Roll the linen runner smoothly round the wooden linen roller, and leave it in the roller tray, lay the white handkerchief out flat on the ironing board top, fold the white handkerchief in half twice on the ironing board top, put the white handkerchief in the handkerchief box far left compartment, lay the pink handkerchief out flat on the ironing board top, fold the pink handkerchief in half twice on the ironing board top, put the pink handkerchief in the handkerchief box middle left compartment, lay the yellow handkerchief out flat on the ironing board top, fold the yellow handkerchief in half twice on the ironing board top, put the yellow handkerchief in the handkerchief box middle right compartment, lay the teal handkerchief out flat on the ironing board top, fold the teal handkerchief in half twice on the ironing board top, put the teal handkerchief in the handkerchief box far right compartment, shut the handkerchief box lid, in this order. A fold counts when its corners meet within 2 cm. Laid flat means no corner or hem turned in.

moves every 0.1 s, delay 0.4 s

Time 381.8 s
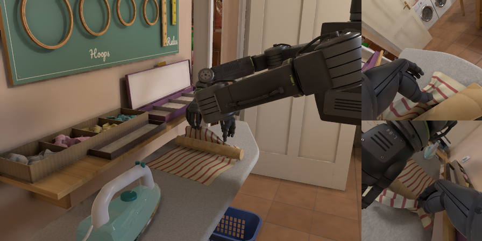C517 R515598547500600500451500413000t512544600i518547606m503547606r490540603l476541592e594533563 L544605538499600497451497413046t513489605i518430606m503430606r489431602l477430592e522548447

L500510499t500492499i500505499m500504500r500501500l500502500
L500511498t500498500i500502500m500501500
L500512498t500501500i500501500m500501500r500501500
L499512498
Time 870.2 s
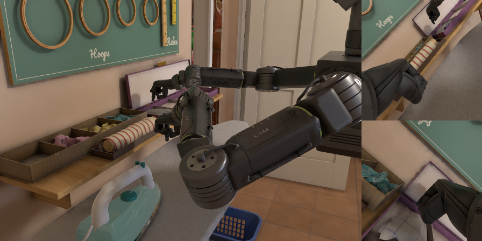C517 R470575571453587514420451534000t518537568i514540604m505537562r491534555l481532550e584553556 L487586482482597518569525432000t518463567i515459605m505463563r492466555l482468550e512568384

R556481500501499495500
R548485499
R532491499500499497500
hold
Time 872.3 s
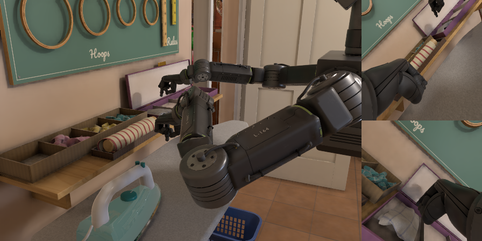C517 R476571571453587514420451534000t518537568i515540604m505537562r491534555l481532550e592551562 L487586482482597518569525432000t518463567i515459605m505463563r492466555l482468550e512568384

R482517501500502506500
R486517501500502506500
R489516500
R491516500500501503500
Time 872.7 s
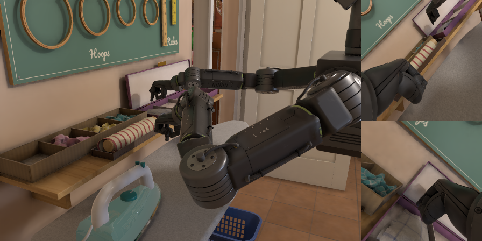C517 R467576571448584515423447536000t518537568i515540604m505537562r491534555l481532550e584554555 L487586482482597518569525432000t518463567i515459605m505463563r492466555l482468550e512568384

R492516500
R493516501
R494515501
R495515501
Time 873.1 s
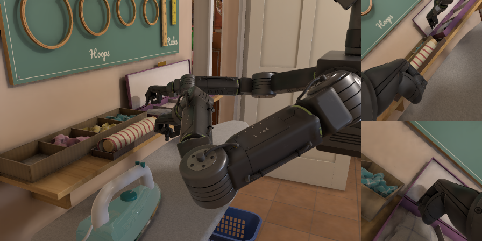C517 R462581571444582515427443538000t518537568i515540604m505537562r491534555l481532550e579558550 L487586482482597518569525432000t518463567i515459605m505463563r492466555l482468550e512568384

R497515500
R498514500
R500511500
hold
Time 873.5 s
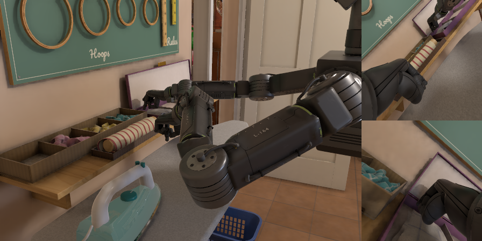C517 R459586572443581515428442538000t518537568i515540604m505537562r491534555l481532550e576559546 L487586482482597518569525432000t518463567i515459605m505463563r492466555l482468550e512568384

R501503499
hold
hold
hold
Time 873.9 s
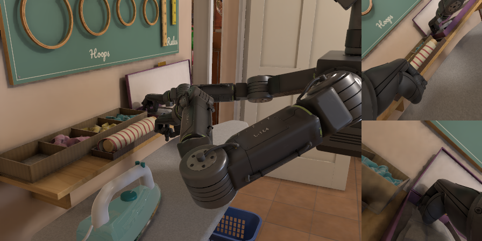C517 R458590572443581515428442538000t518537568i515540604m505537562r491534555l481532550e573560543 L487586482482597518569525432000t518463567i515459605m505463563r492466555l482468550e512568384

hold
R502502499
R502504498
R502508498
R502510498
R502509499
hold
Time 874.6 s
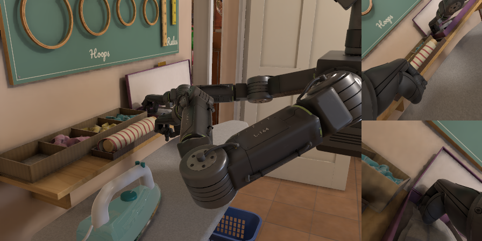C517 R458590572443581515428442538000t518537568i515540604m505537562r491534555l481532550e573560542 L487586482482597518569525432000t518463567i515459605m505463563r492466555l482468550e512568384

R501503500
R501503500
hold
R501502500
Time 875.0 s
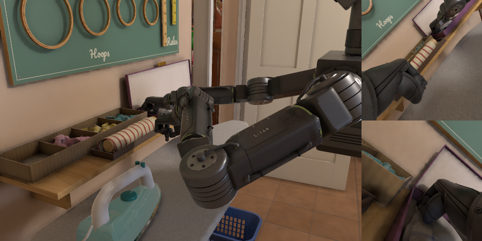C517 R458593571444581515428442538000t518537568i515540604m505537562r491534555l481532550e573562542 L487586482482597518569525432000t518463567i515459605m505463563r492466555l482468550e512568384

R500501501
R499501502500501501500
R497502503501501502500
R497502504
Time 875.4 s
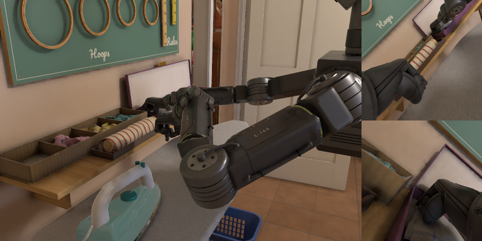C517 R458593571443581515428442538000t518537568i514540605m505537562r491534555l481532550e573562541 L487586481482597518569525432000t518463567i515459605m505463563r492466555l482468550e512568384

R497501504501500502500
R497501504501500502500
R496501505501500502500
R496501504501501502500i499503501
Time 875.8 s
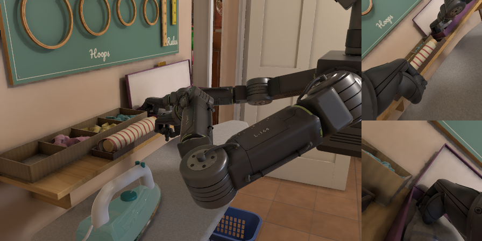C517 R458593572443580516429441538000t518537568i515538604m505537562r491534555l481532550e572562540 L487586482482597518569525432000t518463567i515459605m505463563r492466555l482468550e512568384

hold
Ri499504501
R501501501500500501500
R501501500
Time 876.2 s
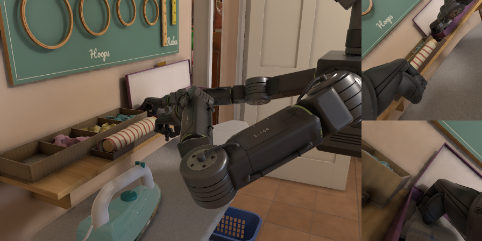C517 R456593573441579517430440538000t518537568i515538604m505537562r491534555l481532550e570560538 L487586482482597518569525432000t518463567i515459605m505463563r492466555l482468550e512568384

R501501500i499504501
hold
Ri499505501
hold
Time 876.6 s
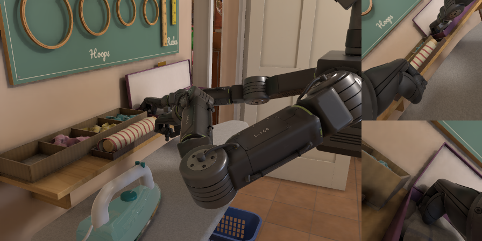C517 R456593574440578517431439538000t518537568i515539604m505537562r491534555l481532550e568559535 L487586482482597518569525432000t518463567i515459605m505463563r492466555l482468550e512568384

R501499499
R501498499i499506502
R501496499
R502494499i500502501
R503491498i500498499
R504489498i501496499
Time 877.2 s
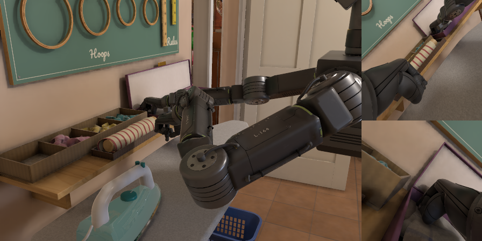C517 R456593574440578517431439538000t518537568i515540604m505537562r491534555l481532550e568559535 L487586482482597518569525432000t518463567i515459605m505463563r492466555l482468550e512568384

R504487497500499498500
R506485498500499496500
R510481497500498494500i500499500
R515478498500497493500
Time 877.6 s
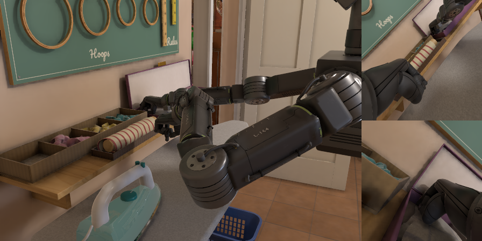C517 R456591574440578517431439538000t518537568i514543605m505537562r491534555l481532550e569560537 L487586482482597518569525432000t518463567i515459605m505463563r492466555l482468550e512568384

R518476497499497493500
R521476497499497493500
R523477497499497494500
R524479497500497495500
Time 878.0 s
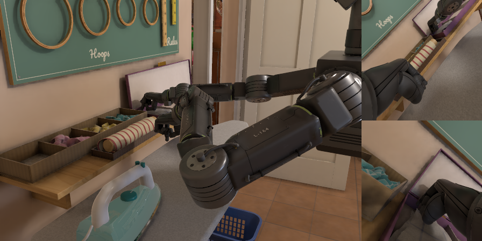C517 R457587573442580517429441537000t518537568i515540605m505537562r491534555l481532550e572559542 L487586482482597518569525432000t518463567i515459605m505463563r492466555l482468550e512568384

R526481498500498495500
R528482499500498496500e524490523
R531482500500499496500e527489524
R534483501500499496500
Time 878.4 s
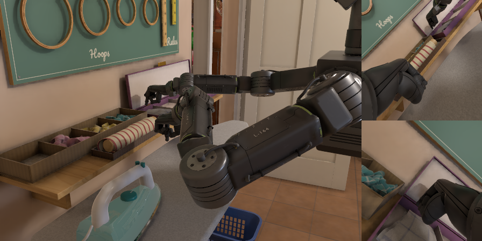C517 R462580572448584515424446536000t518537568i515540605m505537562r491534555l481532550e578555550 L487586482482597518569525432000t518463567i515459605m505463563r492466555l482468550e512568384

R538483501501499496500
R541484501500499496500
R542484501501499496500
R543484501500498496500
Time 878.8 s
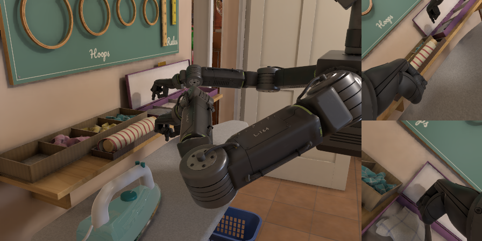C517 R470574572451586514421449534000t518537568i515540605m505537562r491534555l481532550e586553557 L487586482482597518569525432000t518463567i515459605m505463563r492466555l482468550e512568384

R544484501500498496500
R546483502500498496500
R548482502500499496500
R547482502500499496500
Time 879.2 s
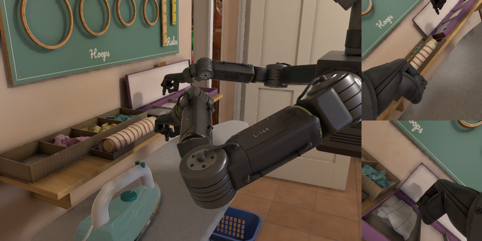C517 R482569572455588515419452533000t518537568i515540605m505537562r491534555l481532550e596551565 L487586482482597518569525432000t518463567i515459605m505463563r492466555l482468550e512568384

R535486501
R521492500
hold
hold
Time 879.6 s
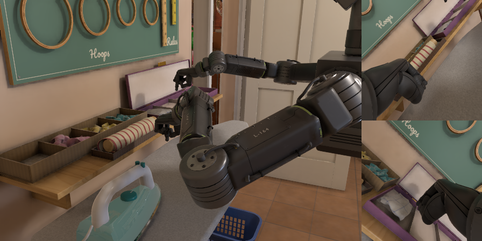C517 R496564573458590514416455531000t518537568i515540605m505537562r491534555l481532550e608548570 L487586482482597518569525432000t518463567i515459605m505463563r492466555l482468550e512568384

hold
hold
hold
hold
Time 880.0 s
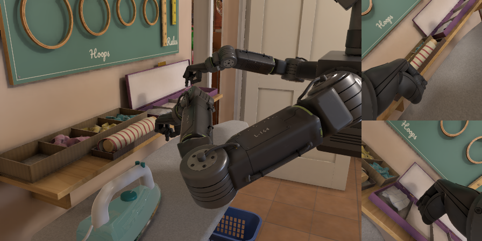C517 R504561573460590514415457531000t518537568i515540605m505537562r491534555l481532550e615546572 L487586482482597518569525432000t518463567i515459605m505463563r492466555l482468550e512568384

Lt500499502i499498501
Lt499501514i499486503m500499509r500501504l500500501
Lt497516532i500469503m499489528r499499521l500502512
Lt495540534i502459500m498463540r498477543l499491532
Lt496543522i504464497m499451532r498454542l495464539
Lt498532506i503477496m500463515r499446524l495445523
Lt499516498m500480501r500467505l496454504
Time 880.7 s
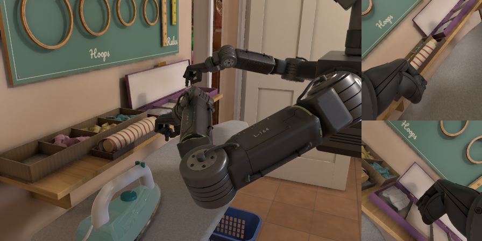C517 R505561573460591514415458531000t518537568i515540605m505537562r491534555l481532550e615546572 L487586482482597518569525432000t518463571i514457606m505464565r492466556l482468550e512568384

Lm500491499r500483498l499476494
Ll500492496
hold
Rt500501505i499506502m500500503r500500501
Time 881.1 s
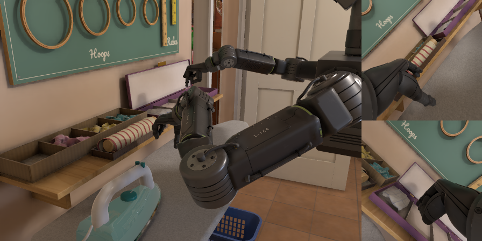C517 R504561573460591514415458531000t518537568i515540605m505537562r491534555l481532550e615546572 L487586482482597518569525432074t513504605i517415606m504420606r490427604l478437592e512568384

Rt499495522i499522504m499503517r500498510l501499503
Rt497475535i501537502m499516534r499504529l501499519
Rt496459530i502536500m499542538r498532544l498518538
Rt496458514i503528496m499549525r495555536l494548534
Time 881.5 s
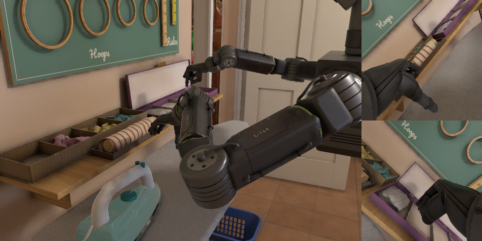C517 R504561573460591514415458531000t518537568i515540605m505537562r491534555l481532550e615546572 L487586482482597518569525432081t513510603i517411604m504411605r490411602l476413586e512568384

Rt498474502i502518496m499538509r498546518l494555516
Rt499488498i502510497r501525502l498536500
Rr502511498l500516494
Ri501502499
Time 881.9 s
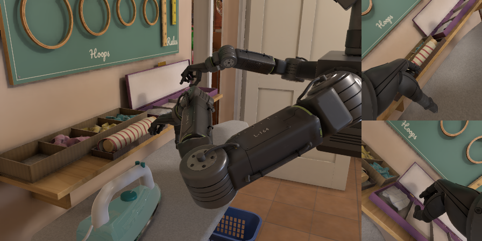C517 R504561573460591514415458531032t515517602i515571608m504552596r490538585l482531571e615546572 L487586482482597518569525432081t513511603i517411604m504411605r490410602l476412586e512568384

Rt500502501i500499501m500497500r501503499l500502499 Li500501500m500501500r500501500
R505501498t500501501i500499501m500498500 L497494497501499501500t500497501r500502500l500501501
R510501496501499500500t500503501i500498501m500496500r500497500l500498501 L490485494502496502500t500489503i500506502m500504501r500504500l500503502
R514502494i500497501m500498500 L483476492502494503500t500499500i500503501m500501500
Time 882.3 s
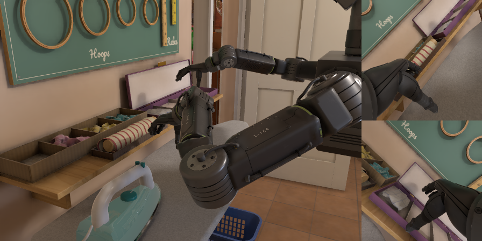C517 R504561573460591514415458531081t513490603i517588604m503589605r489587603l476585587e615546572 L487586482482597518569525432081t513511603i517411604m504411605r490410602l476412586e512568384

R516501493501498500500t500501500i500499500m500499500r499500500l500501500e514497503 L478473490503492504500t500493501i500507501m500504500r500504500l500503502
R516502491500498500500t500502500i500497500r500497500l500499501e515496503 L474472490503492504500t500500499i500501500m500502500l500501501
R515502491500498500500t500505501i500498500m500498500r500495500l500496502 L472473490503492504500t500497501i500497499m499500500r500503500l500502501
R515503490500498500500t500501501i500497500m500497500r500498500l500499501 L471473492503492504500t500492502i500497499m500501500
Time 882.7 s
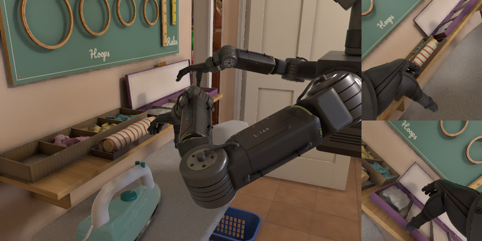C517 R505561573460591514415458531081t512491604i518588605m503587605r490588602l476586587e616546572 L486584481482597518569526433081t513507604i517413605m504412605r490413602l476414587e512568384

R515502490500498500500t500502500i500496500m500495500r500496500l500497501 L471476493503492504500t500501500i500497499m500504500r500503500l500502501
R514502490500498500500i500496500m500495500 L471479494503492504500t500501499r500503500l500502501
R514502490500498500500i500497500m500496500r500496500l500497502 L469482494502493503500t500502498i501497498m500505500r500503500
R513502490500498500500t500502500i500498500m500497500r500497500l500499501 L466484494502494503500t500499499i501501498m500504500r500503500l500502501
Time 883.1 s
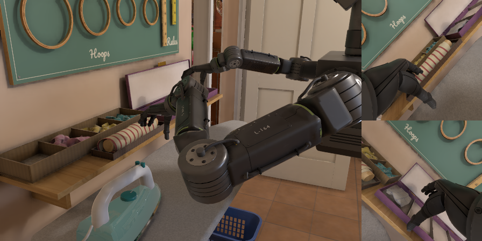C517 R510561571460590514414457529078t512494604i517584605m503585605r489584602l476584588e621545573 L479576478476595519574531439073t513504605i517420607m503415605r490417602l476417588e511564383

R513503490500498500500t500502499i500498500m500497500r500497500 L463484495501494503500t500497500i500502499m500504500
R514503490500498500500t500504500i500497500m500497500r500497500l500498501 L460485496501494503500i500499499m500501500
R514504490500498500500t500504500 L458486497501494503500t500489500i500497500m500503499r500503500l500502501
R514504491499498500500t500505500i500497500m500498500r500498500l500499500 L457487498502495503500t500499500i500500499m500503500e494490513
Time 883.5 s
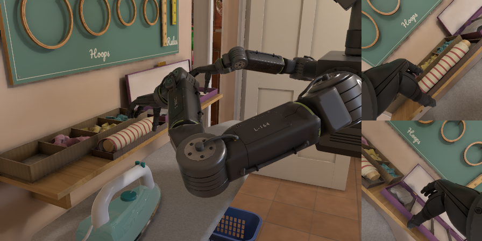C517 R514562568459590513414457527070t512497605i517579605m503580605r489580602l477579590e624545574 L469569477472594520577535447069t513502605i517421607m503419605r490420602l476420590e510562384

R514504491500498500500r500497500l500498501 L458488499502495503500t500498499m500503500r500503500l501503501
R514504490500498500500t500510500i500495500m500497500 L458489500502495503500i500504499m500501500r500502500
R514505489500498500500t500503500i500498500m500497500r500498500l500498501 L458492501502494503500t500493500i500499501m500502500r500502500l500502501
R515505489500497499500t500503500i500498500m500498500r500498500l500497500 L458496502501495503500t500498500i500502500m500503500r500503500l500503500
